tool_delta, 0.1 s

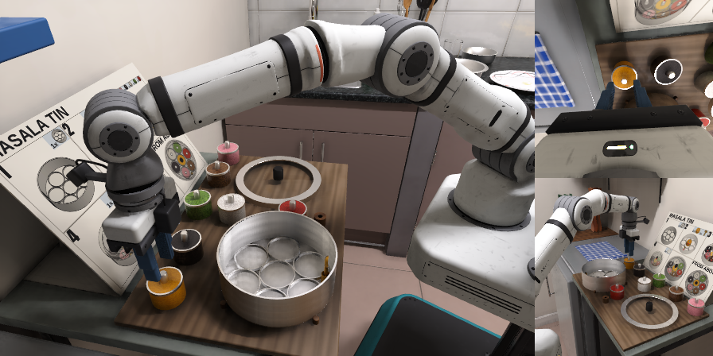R -173 395 368, 1 100 0, 21 0 98, 34. Camera 490, -2 56 83, 100 3 0

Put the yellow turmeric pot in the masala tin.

R499499519500501500500
